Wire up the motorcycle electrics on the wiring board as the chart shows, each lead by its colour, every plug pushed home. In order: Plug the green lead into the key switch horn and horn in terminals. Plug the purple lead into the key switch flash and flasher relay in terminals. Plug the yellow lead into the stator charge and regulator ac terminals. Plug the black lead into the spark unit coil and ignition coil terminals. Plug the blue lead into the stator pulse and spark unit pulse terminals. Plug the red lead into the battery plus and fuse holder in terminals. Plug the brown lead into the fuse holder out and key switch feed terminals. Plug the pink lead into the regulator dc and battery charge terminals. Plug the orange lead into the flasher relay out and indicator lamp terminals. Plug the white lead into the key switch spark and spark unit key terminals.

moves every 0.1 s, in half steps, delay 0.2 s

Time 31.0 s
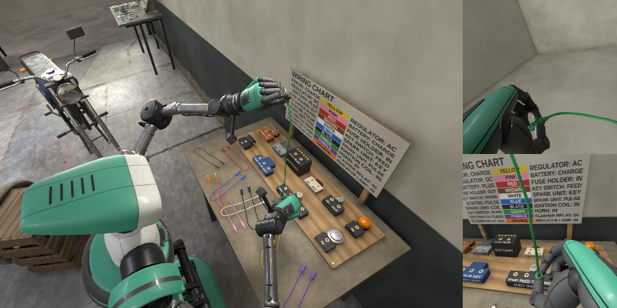C546 R530693379489572568595487529001t518534606i518557608m506543570r490540562l479540556e499676255 L530588389600500504497577564000t518463605i519443607m507455563r490457556l478459551e413633444

hold
Rm500500497r500501497l500501498
hold
Rm500500497l500501498
Rt501510495i502490495m500500499l500500499
Rt500500499i500499500m500500502r500499501l500499501
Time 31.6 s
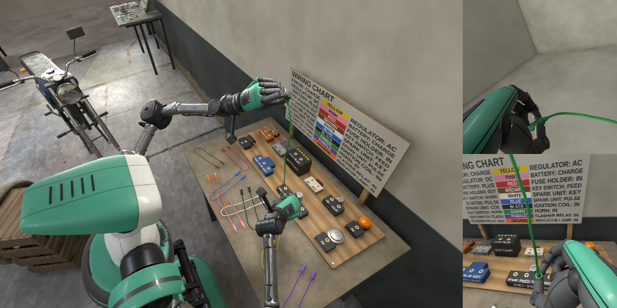C546 R530693379489572568595487529001t518534606i519557608m506544564r490541557l478541552e499676255 L530588389600500504497577564000t518463605i519443607m507455563r490457556l478459551e413633444

Rt500499500i500501500m500500502
Rt500498500i499502500r500500501
Rt500497500i500503499
Rt500497501
Rt500495500i499507499m500500503r500500502l500500502
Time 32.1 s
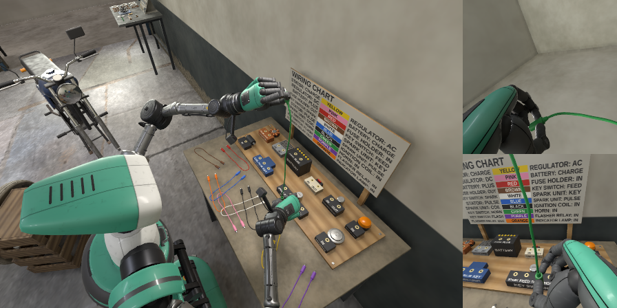C546 R530693379489572568595487529003t518533606i518559609m506544566r490540559l478540553e499676255 L530588389600500504497577564000t518463605i519443607m507455563r490457556l478459551e413633444

Rt500497500m500500506r500500504
Ri499504500m500500506r500499504
Rm500500504r500499503l500500502
Rm500500503r500500502
Rr500500502
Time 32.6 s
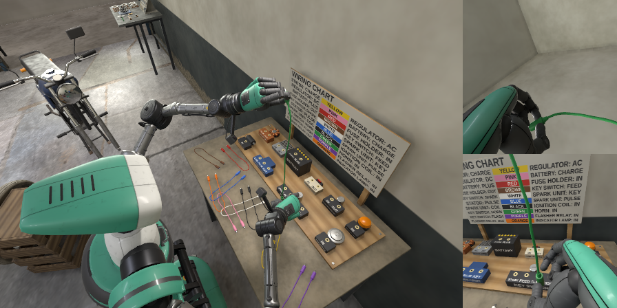C546 R530693379489572568595487529012t518528606i517566607m506543572r491540563l478540555e499676255 L530588389600500504497577564000t518463605i519443607m507455563r490457556l478459551e413633444

Rl501500502
Rr500500502
Rl501499503
Rl500500501
Rl500499501
R498500499502500501500
R496500499
R494500500
hold
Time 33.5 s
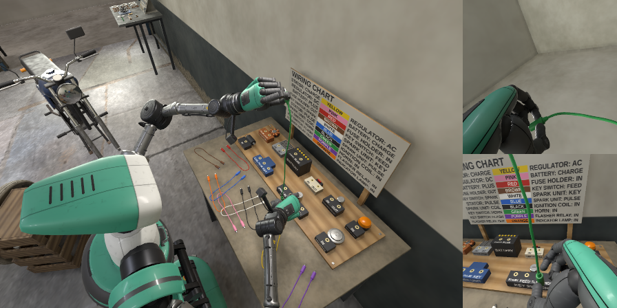C546 R530693379488572569595488529012t518528606i517566608m506543574r491540566l479539560e498677255 L530588389600500504497577564000t518463605i519443607m507455563r490457556l478459551e413633444

hold
hold
Rt500503500i500497500
Rt500505500i501495500
R500498500
Ri501495500
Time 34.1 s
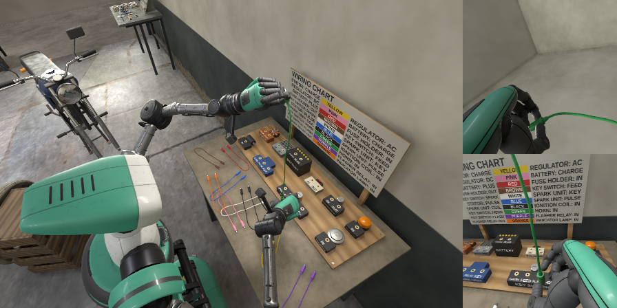C546 R529693379488572569595488529009t518529606i518564608m506543574r491540566l479539560e498677255 L530588389600500504497577564000t518463605i519443607m507455563r490457556l478459551e413633444

Ri500495500
Rt500502500i500495500
Rt500503500i501495500
Rt500505497i501494497m500500499r500501499l500501499
Rt501512493i502488492m500500497r500500497l501500498
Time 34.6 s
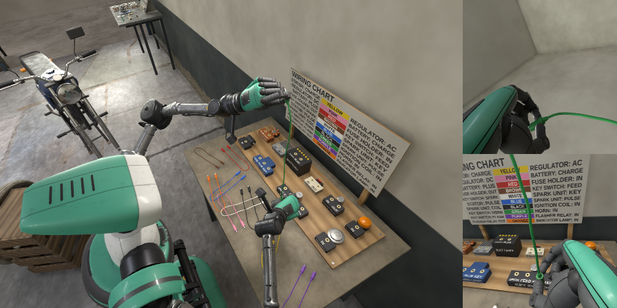C546 R529693379489572569595487529002t518533607i518558608m506543574r491540566l479539560e498677255 L530588389600500504497577564000t518463605i519443607m507455563r490457556l478459551e413633444

Rt502517489i503484488l501500497
Rm500500497r500500497l501500497
Rt502519489i504482488m500500497r500500497 Lt502486494
Ri503481487m500500497r499500497l500500498
Rm500500497r499500497l500500498
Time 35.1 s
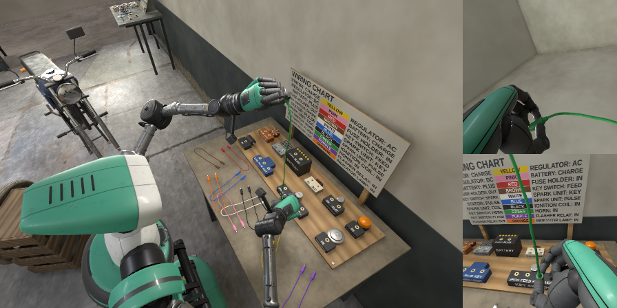C546 R529693379489572569595487529001t517534606i519557608m506543570r491540562l479539556e498677255 L530588389600500504497577564000t518463605i519443607m507455563r490457556l478459551e413633444

hold
Rt503519489m500500497r500501497l500501498
hold
R500500500m500500497l500501498
hold
Rm500501498r500501499l500501499
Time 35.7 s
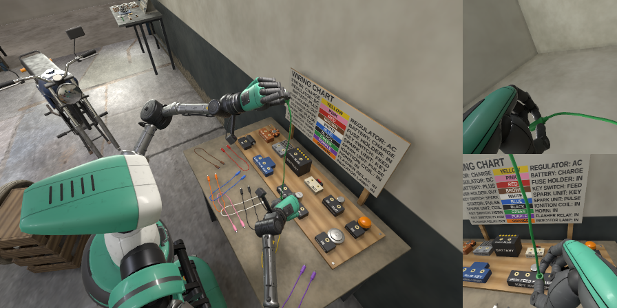C546 R529693379489572569595487529001t517535606i519557609m507543564r490540557l478540552e498677255 L530588389600500504497577564000t518464606i519443607m507455563r490457556l478459551e413633444

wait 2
Rm500501500r500502499l500501499
R500496500 L498502501
R500488500502502494500 L497512505493502502500
R500476500501502488500 L494524509484504504500
R498466501501502482500 L490536514476504506500
R499454502500504475500 L489546518469506506500
R501446502501504467500e503486505 L487558524461506508500
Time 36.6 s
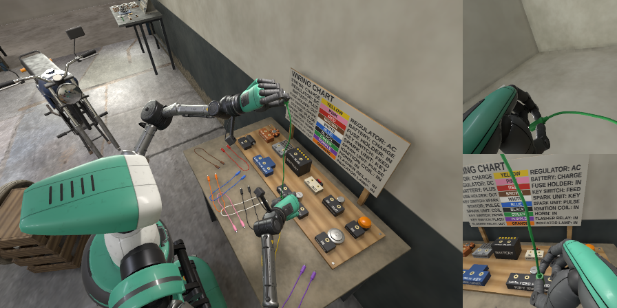C546 R530690379493572569594482528001t517534606i519557609m506545563r490543556l478542551e499676255 L529591390600502503497581558000t518464606i519443607m507455563r490457556l478459551e412637447

R503436503502504461500e503484505 L484568527454508510500
R501426502501506457500e504484507 L480578530449508511500e482566528
R499422502502506455500e506488510 L479586534447510511500e478572527
R499420502502506455500e506488510 L478588535443510512500
R501424502502506455500e506490508 L480586534443510512500
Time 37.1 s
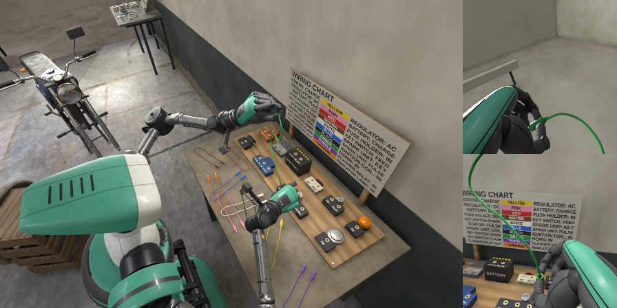C546 R531674380518569570585453524001t517534606i519557609m506545563r490543556l478542551e499672257 L525608396599509494492597524000t518464606i519443607m507455563r490457556l478459551e408653454

R501424502502506453500 L482584528443508512500
R501426502502506453500 L485586525444508514500
R500424506502506455500 L485584523444510514500
R499422510502506455500 L488584520445510512500e480550505
R498424514502506453500 L490586516443510512500e483546502
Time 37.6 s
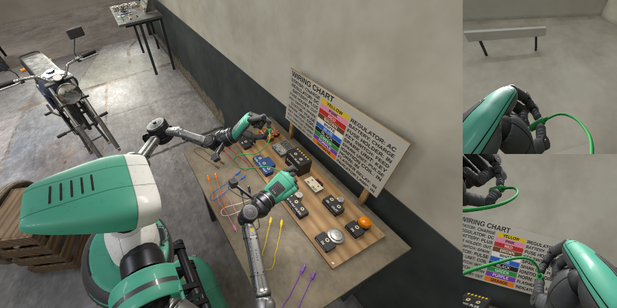C546 R532657380545557569564426520001t517534606i519557609m506545563r490543556l478542551e501671259 L520628403597513482484597481000t518464606i519443607m507455563r490457556l478459551e404666457

R495426517502506453500 L493586511443508512500e488544499
R495426519502506453500 L497586505445508512500e490544497
R492426523502506455500 L498586501445510512500e493544494
R491424527502504455500t505519490i504481486 L497588497445510512500e494546492
R489424532502504453500 L495586495444510514500e494550490
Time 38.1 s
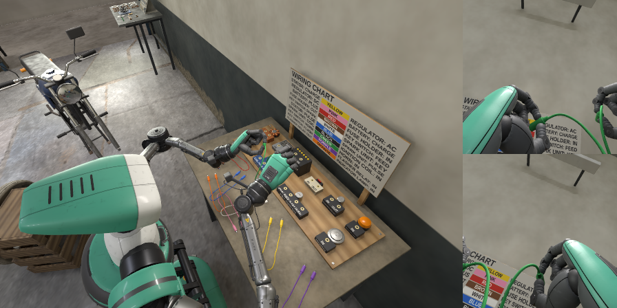C546 R532635384568530567526405516001t517534606i519557609m506545563r490543556l478542551e504668267 L518652406594509467470571436000t519464606i519443607m507455563r490457556l478459551e399681457

R487426534502506453500e509484542 L495588495444510514500e492562485
R485428533502506453500e509482542 L497588495445508512500e487574478
R485424533502506453500t500519487i504483487e506482541 L497580495449508511500e483578472
R484428535502504455500e505484543 L497572495454508510500e481574470
R488428536504504455500e504484545 L499564498461506508500e481564470
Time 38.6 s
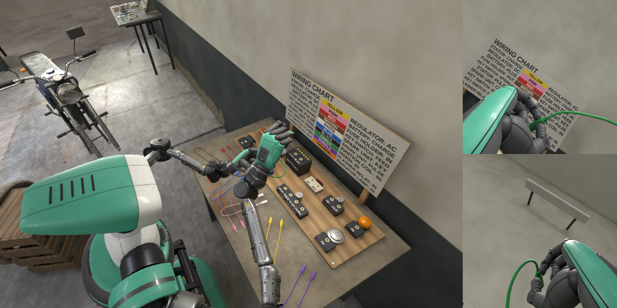C546 R530614392578499563487402514001t522534607i519556608m506545563r490543556l478542551e506663278 L517674405590500457459529414000t519464606i519443607m507455563r490457556l478459551e397697452

R490430537504504455500e502484546 L501552498469504506500e485552473
R491432535501506457500e501482544 L501536498478504504500e487538478
R492440531502504461500e500482539 L501524498484502504500e492526485
R492448523503504468500
R493458517501502473500t498519488
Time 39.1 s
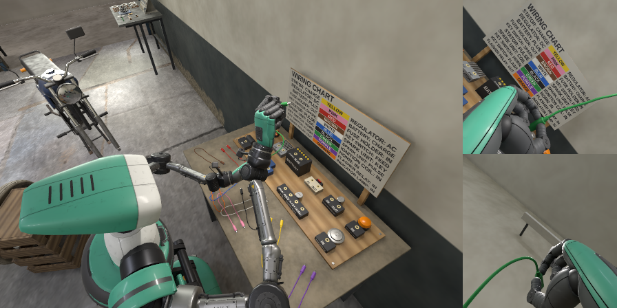C546 R527596401574469559452413514001t522534607i519556608m506545563r490543556l478542551e506658289 L517687404588492453453501412000t519464606i519443607m507455563r490457556l478459551e393709446

R493468511501502482500 L500500500
R497478505501500488500
R497488503500500494500
hold
hold
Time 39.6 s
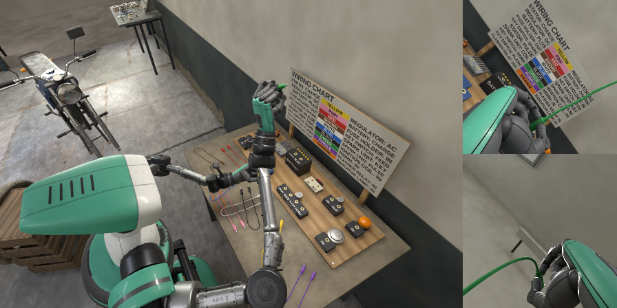C546 R525587405568455558438423514001t522534607i519556608m506545563r490543556l478542551e506656293 L517688404588491454453499412000t519464606i519443607m507455563r490457556l478459551e393710446

hold
hold
hold
R499498498
Rt497519488 Lt500485493
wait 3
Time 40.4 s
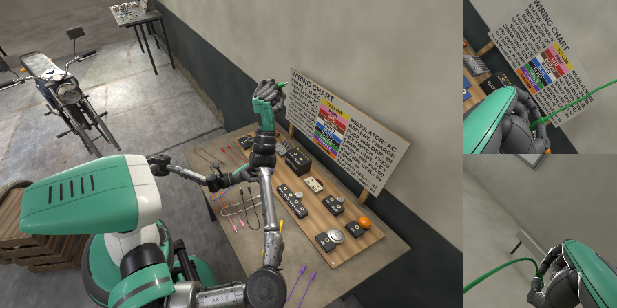C546 R525586405568455558437423514001t521534607i519556608m506545563r490543556l478542551e506656293 L517688404588491454453499412000t518464606i519443607m507455563r490457556l478459551e393710446

Lt501490495i503513491
Lt500497499i501504498
Lt500501500i500499500e495508495
Lt500501500
Lt500501500i500498500
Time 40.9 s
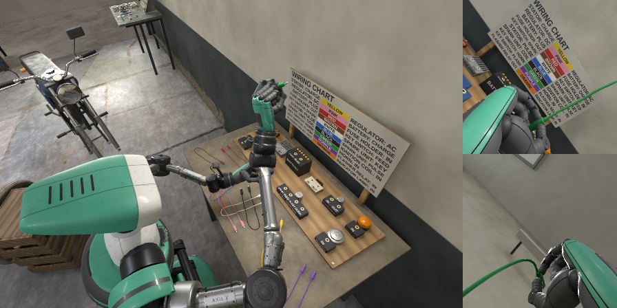C546 R525586405568455558437423514001t520535607i519556608m506545563r490543556l478542551e506656293 L517688404588491454453500412001t518465606i519443607m507455563r490457556l478459551e393710446

Lt500502501i500498500
Lt500506500i499493500m500501502r500501502l500501502
Lt500508501i499492500m500501506r500502504l500501503
Lm500502507r500502507
L498498499t499502500m500501507l501501505
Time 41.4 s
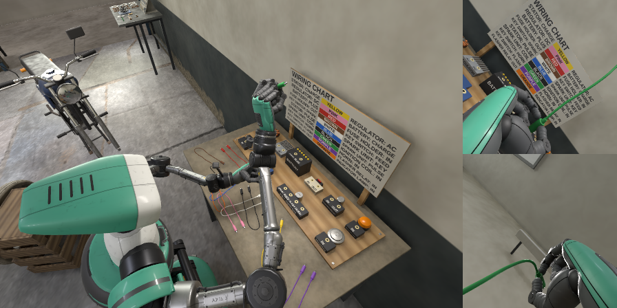C546 R525586405568455558437423514001t520535607i519556608m506545563r490543556l478542551e505656293 L517688404588491454453499412009t518470607i518437607m507455564r490458557l478459552e393711445

Lm500500505
Rt498519487i504482487 Lr500500502l500500503e497508495
Lm500500502r500500502l500500502
L493500504r500500502e489512495
L485500508501500502500r500500502e480508499
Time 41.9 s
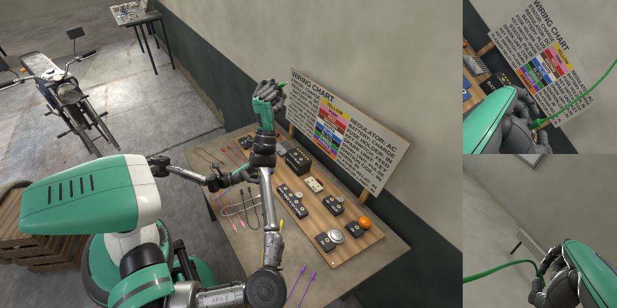C546 R525586405568455558437423514001t520535607i519556608m506545563r490543556l478542551e506656293 L517688404588491454453500412014t517474607i518432607m507456573r490460563l479460558e392711445

L480500511504500507500l501500501e476500504
L480498511508500515500e481488509
Rt503517490i504481486 L485498508511500522500e491480516
L489500503515500527500
L491500504518500534500
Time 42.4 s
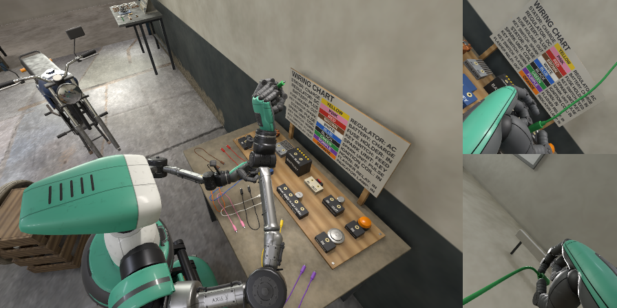C546 R525586405568455558437424514000t514536605i519556608m506545563r490543556l478542551e506656293 L513688406588497453453500412014t517474607i518432607m507457574r490460566l479461559e388712445

L491498504521500539500
Rt506516492 L488498505523500544500
L486500505527502547500
L488502505526502549500
L490502506524500548500
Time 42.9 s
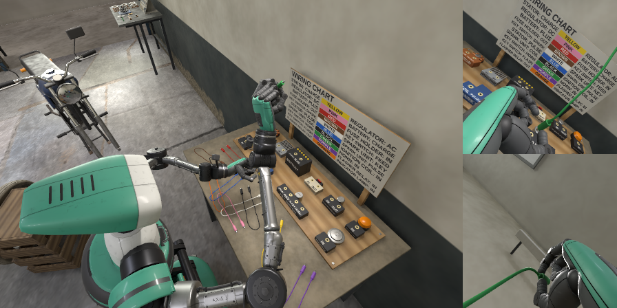C546 R525586405568455558437423514000t513536605i519556608m506545563r490543556l478542551e506656293 L510689408583535457454500411014t517474607i518432607m507457574r490460566l479461560e393699452

L493500504522500541500e549462503
L493500502518500534500
L495498503514500525500
L496498501510500517500
L498498499
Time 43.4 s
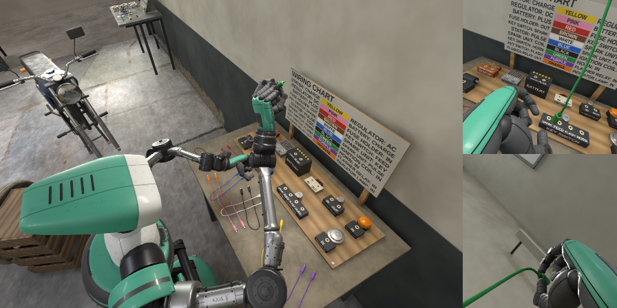C546 R525586404568455558437423514000t513536605i519556608m506545563r490543556l478542551e506656293 L507691409564569466454500411014t517474607i518432607m507457574r490460566l479461560e404691453

hold
hold
L502500501502500501500
Rt507516492 L518502496511500499500
L535504493518500495500
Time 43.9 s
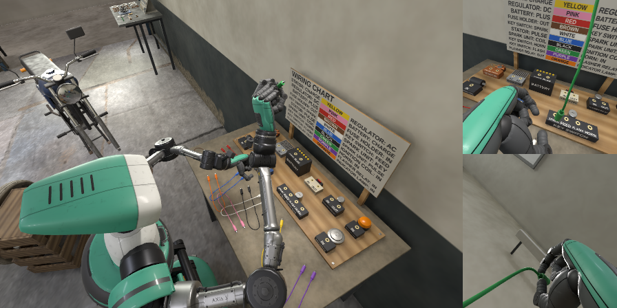C546 R525586405568455558437423514000t513536605i519556608m506545563r490543556l478542551e506656293 L507692409560573469454500411014t517474607i518432607m507457574r490460566l479461560e405690453

L545504487518500495500
L544504483511500497500
L534500482
L522500487
L512498495
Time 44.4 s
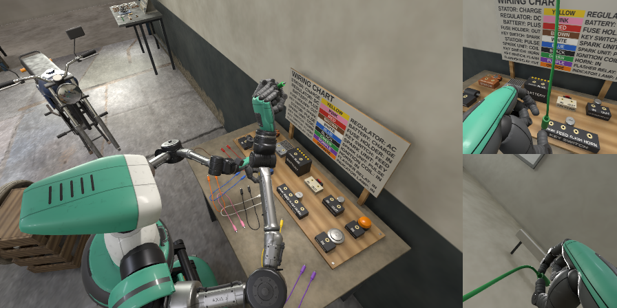C546 R525586404568455558437423514000t516536605i519556608m506545563r490543556l478542551e506656293 L516693407562575476453511412014t517474607i518432607m507457574r490460566l479461560e413691449

hold
L500500500
hold
hold
L498500499501500498500
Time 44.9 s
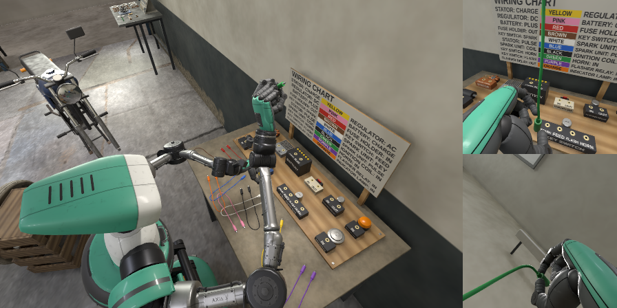C546 R525586405568455558437423514000t516536605i519556608m506545563r490543556l478542551e506656293 L518692406562575477454511412014t517474607i518432607m507457574r490460566l479461560e416691448

L496500501501500496500
L496500501501500496500
L498500501
hold
hold
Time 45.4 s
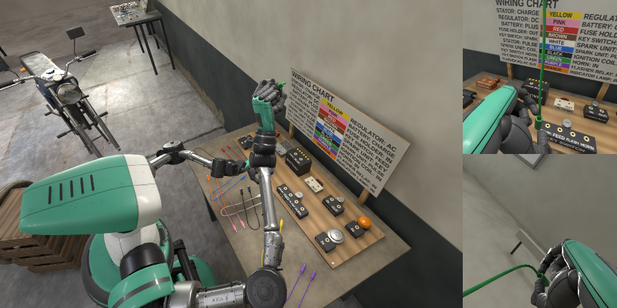C546 R525586405568455558437423514000t516536605i519556608m506545563r490543556l478542551e506656293 L517693406564574477454513412014t517474607i518432607m507457574r490460566l479461560e415691448

hold
Rt505517492i504482485 Lt501495500i500504501
hold
Li500505500
Li501505500
Lt500499500i501505500
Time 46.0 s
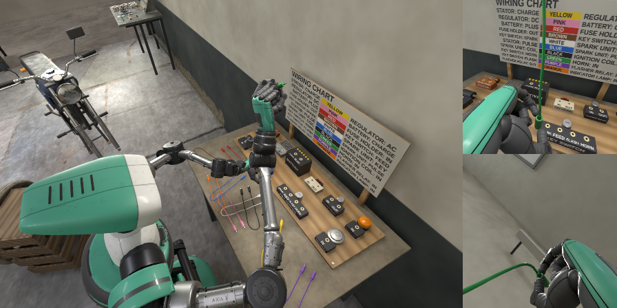C546 R525586405568455558437423514000t518535606i519556608m506545563r490543556l478542551e506656293 L517693406564574477454513412009t517470607i518435608m507457574r490460566l479461560e415691448

Lt500498500i501505500
Lt500497500i500505500
Lt500497500i500505500
Lt500498498i500503498
Lt501491494i502509493m500500498r500500497l500500498
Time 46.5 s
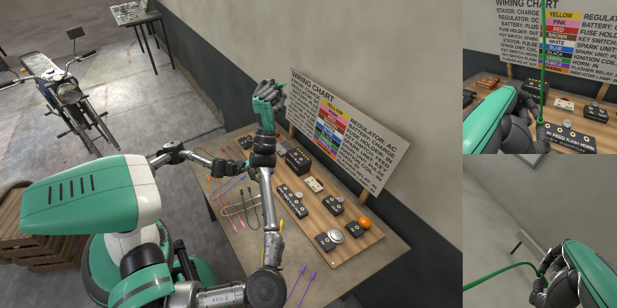C546 R525586405568455558437423514000t519535606i519555607m506545563r490543556l478542551e506656293 L517693406564574477454513412002t518467607i518443609m507457574r490460566l479461560e415691448

Lt502484490i503515489m500500497
Lt502482490i503516489m500500497r500500497l500500497
Lt502481489i504518488m500500497r500500497
L498500499m500500497r500500497l501500498
Lm500500497r500500497l501499498
